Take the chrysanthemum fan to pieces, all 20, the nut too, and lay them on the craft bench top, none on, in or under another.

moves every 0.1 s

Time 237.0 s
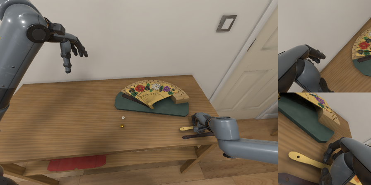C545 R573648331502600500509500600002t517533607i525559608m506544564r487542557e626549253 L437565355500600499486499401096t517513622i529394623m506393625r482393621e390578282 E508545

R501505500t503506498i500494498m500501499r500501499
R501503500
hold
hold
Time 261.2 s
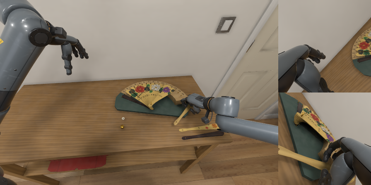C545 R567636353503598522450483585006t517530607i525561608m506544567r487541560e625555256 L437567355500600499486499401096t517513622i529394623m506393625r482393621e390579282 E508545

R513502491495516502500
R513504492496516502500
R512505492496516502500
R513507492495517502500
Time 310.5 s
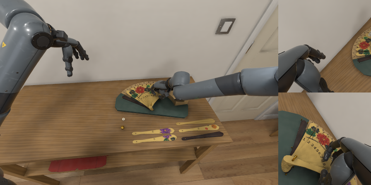C545 R527638377501600506436496577009t517529608i526564609m506544574r487540567e587539297 L437569355500600499486499401096t517513622i529394623m506393625r482393621e390580281 E508545

R501511500
R502509499
R501507500 L501500500
R500506500 L500500500
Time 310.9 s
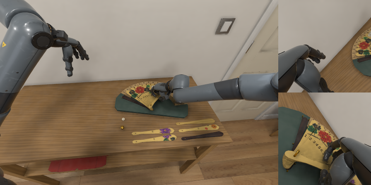C545 R527641377501600506436496577009t517529608i526564609m506544574r487540567e588544297 L437569355500600499486499401096t517513622i529394623m506393625r482393621e390580281 E508545

R498504500 L499500500
R499503500
hold
hold
hold
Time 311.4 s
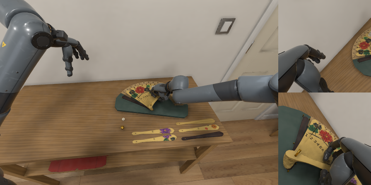C545 R526643377501600506436496577009t517529608i526564609m506544574r487540567e588546297 L437569355500600499486499401096t517513622i529394623m506393625r482393621e390580281 E508545

Rt500504500i499495500
hold
hold
Ri499495500
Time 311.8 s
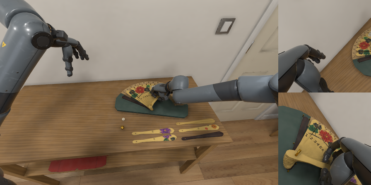C545 R526643377501600506436496577003t517532608i525560609m506544574r487540567e588546297 L437569355500600499486499401096t517513622i529394623m506393625r482393621e390580281 E508545

Rt500497500i500499500
Rt501500499i500498499m500500499r500500499
Rt501502498i500498498m500500497r500500497
Rt501504498i500496498
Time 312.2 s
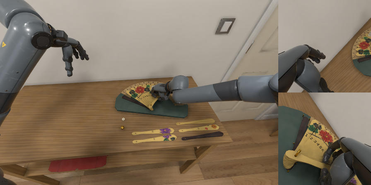C545 R526642377501600506436496577003t518532607i525558608m506544572r487540565e588546297 L437569355500600499486499401096t517513622i529394623m506393625r482393621e390580281 E508545

Rt500503499m500500497r500500497
Rm500500497r500500497
Rm500500497r500500497
Rm500500497
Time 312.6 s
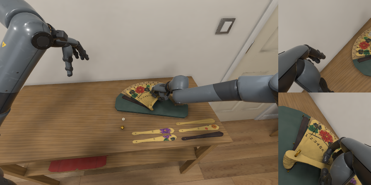C545 R526642377501600506436496577003t517532607i525558608m506544569r487540561e588546297 L437569355500600499486499401096t517513622i529394623m506393625r482393621e390580281 E508545

Rt500503499m500500497r500501498
hold
R501501500
R500500499498500500500
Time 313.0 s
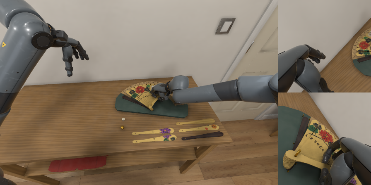C545 R526643377501600506437496577003t517532607i525558608m506544566r487541560e588546297 L437569355500600499486499401096t517513622i529394623m506393625r482393621e390580281 E508545

R499500499497500500500e483482506
R492504495494499500500
R496499498494499499500
R503491504
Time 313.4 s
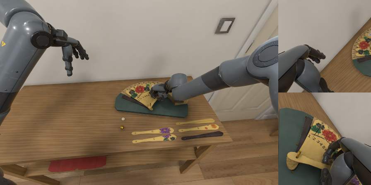C545 R525642376502600499436502576002t516532607i525557608m506544566r487541560e571533302 L437568355500600499486499401096t517513622i529394623m506393625r482393621e390580281 E508545

R504489505499501499500e482486500
R503493501t502504499i500497499r500501499
R504494500i500496499m500501498r500501498e504498498
R502494499499500501500e507499498
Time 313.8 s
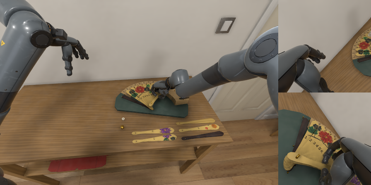C545 R526638377501600498436502577003t517532608i525557608m506544565r487542558e566528301 L437568355500600499486499401096t517513622i529394623m506393625r482393621e389579281 E508545

R500494499t501505498m500501498r500501498 L500500500
R499494500e504497499
R498494500e505499499 L499500499
R500494500499500501500e504499499
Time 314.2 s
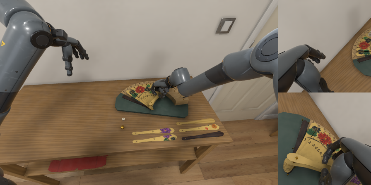C545 R526636377501600497436503577003t517532608i525556608m506545564r486543557e569528300 L437568355500600499486499401096t517513622i529394623m506393625r482393621e390580281 E508545

R501494500
R501493500e503497498
R499492499e504497498
R499491500499500501500e503496498
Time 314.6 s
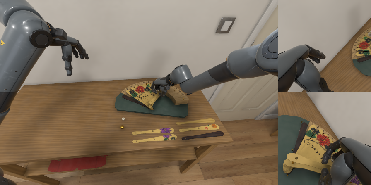C545 R526632377500600496436503577003t517532608i525556608m506545564r486543557e570526300 L437568355500600499486499401096t517513622i529394623m506393625r482393621e390580281 E508545

R500490500
R501492500e503495498
R500494500
R500496500
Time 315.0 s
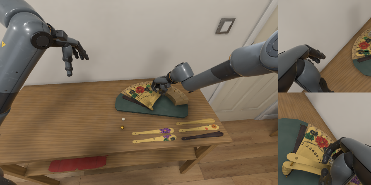C545 R526630377500600496436503577003t517532608i525556608m506545564r486543557e571525299 L437569355500600499486499401096t517513622i529394623m506393625r482393621e390580281 E508545

hold
hold
R500500498500501500500
R499500497500502500500
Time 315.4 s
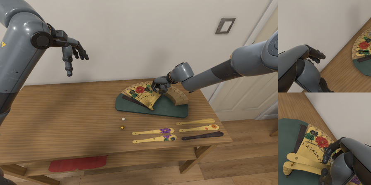C545 R526630376500600496437503578003t517532608i525556608m506545564r486543557e571524299 L437569355500600499486499401096t517513622i529394623m506393625r482393621e390580280 E508545

R497500494500505500500
R496500490500507500500
R495500486500510500500
R495501483500512500500
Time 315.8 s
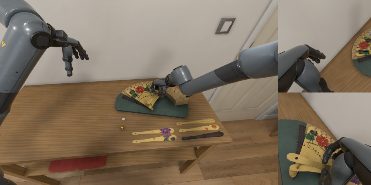C545 R524630372499600496448503585003t517532608i525556608m506545564r486543557e575523297 L437569355500600499486499401096t517513622i529394623m506393625r482393621e390580281 E508545

R493501480499514500500
R492500479499515500500
R492501479500515500500e513503495
R491501478500515500500
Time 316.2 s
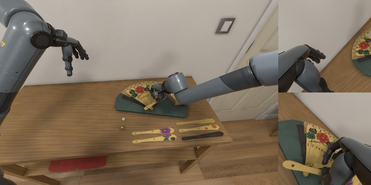C545 R521630363498600496468504595000t518535606i525554607m506545564r486543557e583524295 L437568355500600499486499401096t517513622i529394623m506393625r482393621e390580281 E508545

R491502477499515500500t501503499i500497499
R492504478499515500500t500502500
R492508478499513500500t500502502i500498502m500499511r500497510
R491511478500512500500t499502502
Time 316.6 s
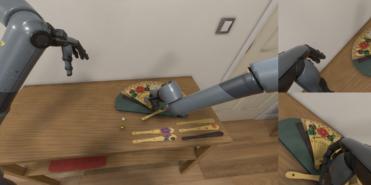C545 R517632354497600495489504599000t518538607i524551608m506544570r487540562e585526295 L437568355500600499486499401096t517513622i529394623m506393625r482393621e390580281 E508545

R491515478500512500500t500503502
R491518478499511500500t500504500
R491522477499510500500t500501499i500498499e491515508
R491523478500509500500t501503498i500495498m500500498r500501498
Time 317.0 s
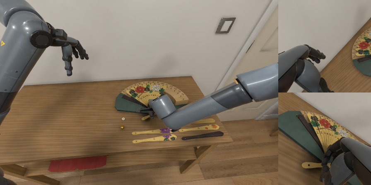C545 R513640344495600495505505600000t517539608i524551609m506544575r487540567e583532297 L437568355500600499486499401096t517513622i529394623m506393625r482393621e390580281 E508545

R493522482500507500500t501504497i500494497m500500497r500500497
R494520485499506500500m500500497r500500497
R497517489500504500500m500500497r500500497
R498514493500503500500m500500497r500500497
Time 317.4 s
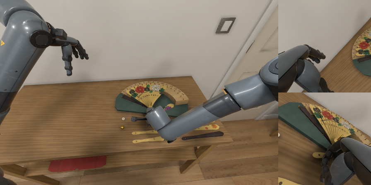C545 R511648338495600495514505599000t517539607i524549608m506544571r487540563e581540300 L437568355500600499486499401096t517513622i529394623m506393625r482393621e390580281 E508545

R499512496m500500497r500500497
R499509499m500500497r500500497e495505502
R500507500m500500497r500500497
R500505500m500500497r500501497
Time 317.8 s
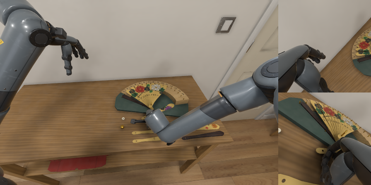C545 R511651338495600495515505599000t517539607i524549608m506544567r487540559e579542301 L437567355500600499486499401096t517513622i529394623m506393625r482393621e390579281 E508545

Rm500500497
R500502500m500500497r500501499
R500501500m500501498r500501499
Rr500501499
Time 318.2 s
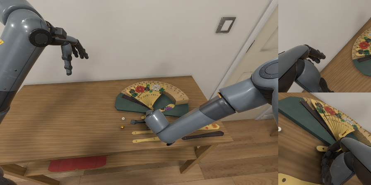C545 R511652338495600495514505599000t517539607i524549608m506545563r487542557e579543301 L437567355500600499486499401096t517513622i529394623m506393625r482393621e390579281 E508545

Rr500501499
hold
hold
R500498499t501502499i500499499m500500501r500500501
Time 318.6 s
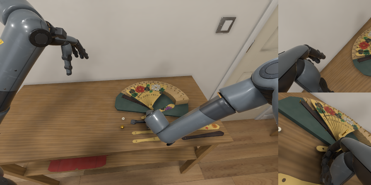C545 R511652338495600495514505599000t517539607i524549608m506545563r486543556e579543301 L437567355500600499486499401096t517513622i529394623m506393625r482393621e390579281 E508545

R500496499t500495500i500507500m500499505r500499505
R500493499t500489501i501515501m500500507r500500507
R501489498t500487502i502516501m500498509r500498508
R502486499m500499507r500498506
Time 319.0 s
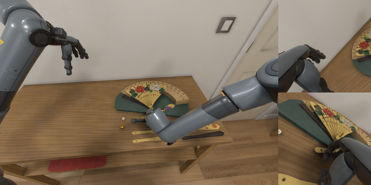C545 R511648337495600495514505599009t517528608i526565609m506543572r487541564e580541300 L437567355500600499486499401096t517513622i529394623m506393625r482393621e390579281 E508545

R504485501500499499500t500495500
R507487504501497499500e505486496
R511490509501495499500
R516494514501492499500
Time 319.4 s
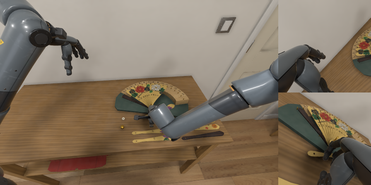C545 R515643340497600496509504600014t517525608i526567609m506543575r487540567e583536298 L437567355500600499486499401096t517513622i529394623m506393625r482393621e390579281 E508545

R521496519502490499500
R523498521502490499500e522505490
R523499522502490499500
R523499522503489499500
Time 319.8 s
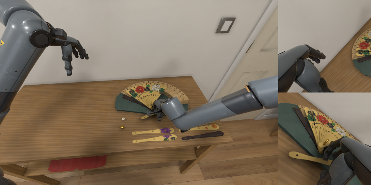C545 R524643349499600499493501600014t517525608i526567609m506543575r487540567e591537294 L437568355500600499486499401096t517513622i529394623m506393625r482393621e390580281 E508545

R522499521503489499500
R520500520502491499500e514507492
R516503517501493499500
R510506513501495499500
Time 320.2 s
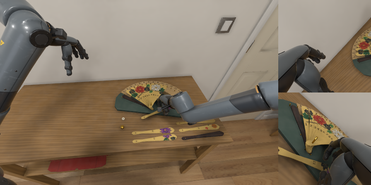C545 R532643357501600502480498598014t517525608i526567609m506543575r487540567e596539292 L437568355500600499486499401096t517513622i529394623m506393625r482393621e390580281 E508545

R505507509
R501509505501499500500
R499508504
R499507502
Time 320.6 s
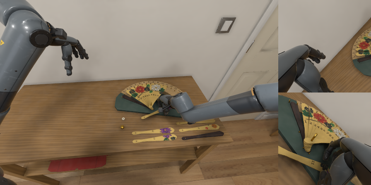C545 R533647360501600503478498598014t517525608i526567609m506543575r487540567e596542292 L437568355500600499486499401096t517513622i529394623m506393625r482393621e390580281 E508545

R499506501
R500505500
R500504500
R500503500
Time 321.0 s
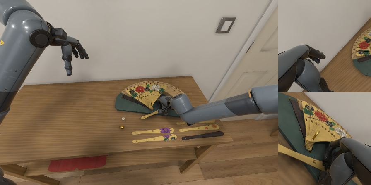C545 R533649360501600503478498598014t517525608i526567609m506543575r487540567e596544293 L437568355500600499486499401096t517513622i529394623m506393625r482393621e390580281 E508545

hold
R500501499
hold
R500501500
hold
Rt500501500i500499500
Rt500505500i499495500
hold
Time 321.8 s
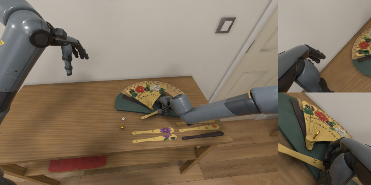C545 R533650360501600503478498598011t517527607i526566609m506543575r487540567e596545293 L437568355500600499486499401096t517513622i529394623m506393625r482393621e390580281 E508545

Ri499494499
Ri499494499
Rt501498500i500498499
Rt501500499i500497498m500500497r500501498
Rr500500497
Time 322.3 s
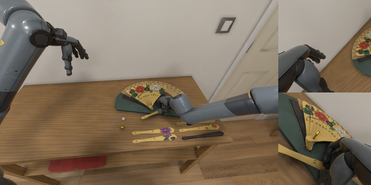C545 R533650360501600503478498598008t517528607i525562609m506543574r487540566e596545293 L437568355500600499486499401096t517513622i529394623m506393625r482393621e390580281 E508545

Rt501503499i500497499m500500497r500500497
Rt500502500i500496499m500500497r500500497
R500500500m500500497r500500497
R500499500m500500497
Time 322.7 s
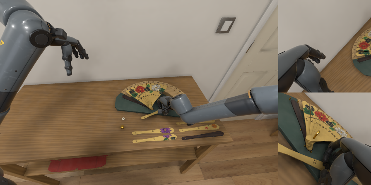C545 R533650360501600503478498598008t517528607i525562609m506544570r487540562e596545293 L437568355500600499486499401096t517513622i529394623m506393625r482393621e390580281 E508545

R500497500r500501498
R500495500
R500493500t501503498m500501499r500501499
R500493500
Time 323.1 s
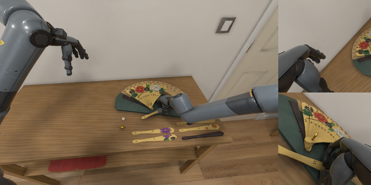C545 R533648360501600503478497598008t517528608i525561609m506544568r487541560e596543292 L437568355500600499486499401096t517513622i529394623m506393625r482393621e390580281 E508545

R500494500
R500496500
R500498500
R500499500
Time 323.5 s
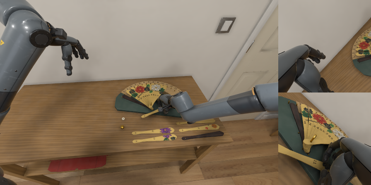C545 R533646360501600503478497598008t517529607i525562610m506544567r487541560e596542292 L437568355500600499486499401096t517513622i529394623m506393625r482393621e390580281 E508545

hold
hold
R499500498500501500500
R498500496500502500500
R496499492499504500500
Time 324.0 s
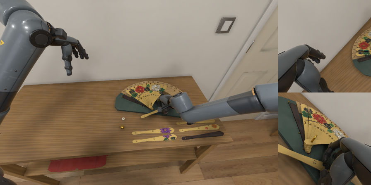C545 R532646359501600503480498598008t517529607i525562610m506544567r487541560e596542292 L437568355500600499486499401096t517513622i529394623m506393625r482393621e390580281 E508545

R494499488499507500500
R492499484500509500500
R491500481499510499500
R489501478499512499500e493499505
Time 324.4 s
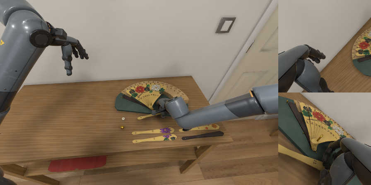C545 R529646352502600501494499600008t517529607i525562610m506544567r487541560e596542292 L437568355500600499486499401096t517513622i529394623m506393625r482393621e390580281 E508545

R488501476499512500500
R489503477499511500500
R490506480499509499500
R491508483499506499500
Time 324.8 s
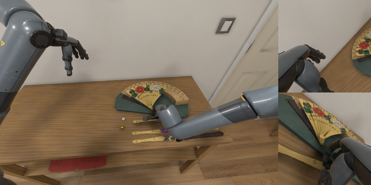C545 R524648342502600500510500599008t517529607i525562610m506544567r487541560e593544295 L437568355500600499486499401096t517513622i529394623m506393625r482393621e390580281 E508545

R493509487500504500500e493506504
R495509492 Le500500500
R498508495e497506502
R499506497
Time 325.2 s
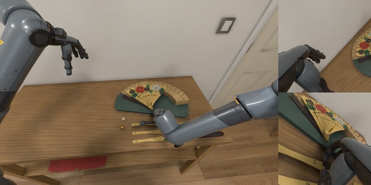C545 R523651339502600500513500599008t517529607i525562610m506544567r487541560e590546296 L437567355500600499486499401096t517513622i529394623m506393625r482393621e390579281 E508545

R501506498
R500502501
R499503500
Rt500502500
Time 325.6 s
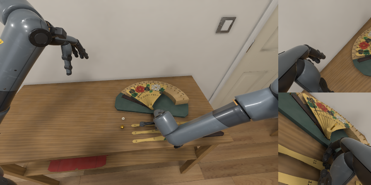C545 R522652339502600500512500599008t517529607i525562610m506544567r487541560e590548296 L437567355500600499486499401096t517513622i529394623m506393625r482393621e390579281 E508545

R500500500
hold
hold
Rt500502499i500499499
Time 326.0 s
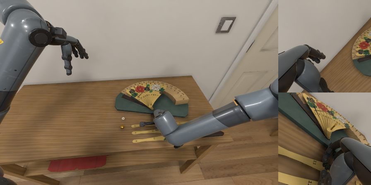C545 R522652339502600500512500599008t517528608i525561609m506544567r487541560e590548296 L437567355500600499486499401096t517513622i529394623m506393625r482393621e390579281 E508545

Rt500500499i500501500
Rt500499500
Rt500498500i500502500
Rt500496500i500506500m500500502r500500502
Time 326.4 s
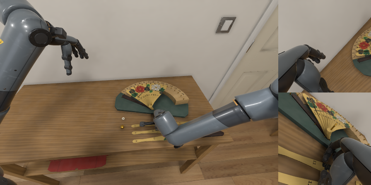C545 R522652339502600500512500599011t517527608i525563609m506544567r487541560e590548296 L437567355500600499486499401096t517513622i529394623m506393625r482393621e390579281 E508545

Rt500498500m500499505r500499504
Rm500500505r500499505
Rt501501500m500500505r500499504
Rr500500503
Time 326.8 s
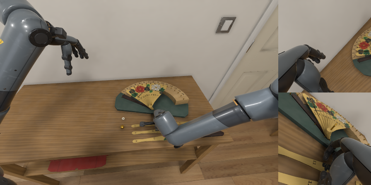C545 R522652339502600500512500599014t517525608i526567609m506544573r487540565e590548296 L437567355500600499486499401096t517513622i529394623m506393625r482393621e390579281 E508545

hold
Rm500500501
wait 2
R500499500
R500497500
R500493500
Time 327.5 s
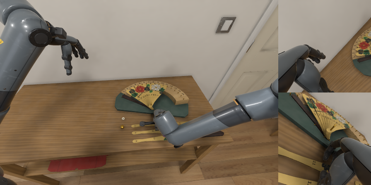C545 R522651339502600500512500599014t517526608i526567609m506544575r487541566e590548296 L437567355500600499486499401096t517513622i529394623m506393625r482393621e390579281 E508545

R501489501
R501485504500498500500
R501482508500495500500
R502479514500492500500e505481495
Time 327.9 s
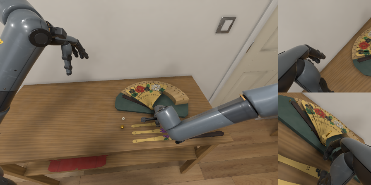C545 R523644341502600500507500600014t517526608i526567609m506544575r487541566e592543295 L437567355500600499486499401096t517513622i529394623m506393625r482393621e390579281 E508545

R503476520501489501500
R504475524501486501500
R504475527501484501500e505480493
R504477529502484501500
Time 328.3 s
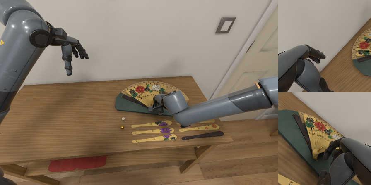C545 R524634352501600502486498599014t517526608i526567609m506544575r487541566e595535292 L437568355500600499486499401096t517513622i529394623m506393625r482393621e390580281 E508545

R505482530502483501500
R505489530501483501500
R505493530501484501500
R504497529502484501500
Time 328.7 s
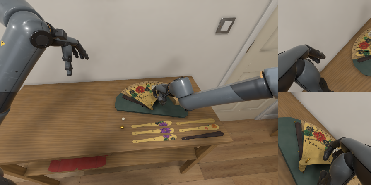C545 R526630365499600504461496592014t517526608i526567609m506544575r487541566e594532291 L437568355500600499486499401096t517513622i529394623m506393625r482393621e390580281 E508545

R504499528502484502500
R505501528502484502500
R505501528502484501500
R504500525501486501500
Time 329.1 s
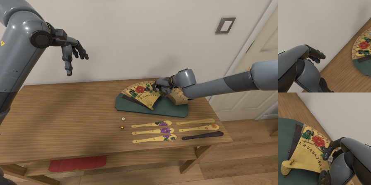C545 R528630377496600506440493580014t517526608i526567609m506544575r487541566e588532295 L437568355500600499486499401096t517513622i529394623m506393625r482393621e390580281 E508545

R503499521501488501500
R502499515501492501500
R501500509501495500500
hold
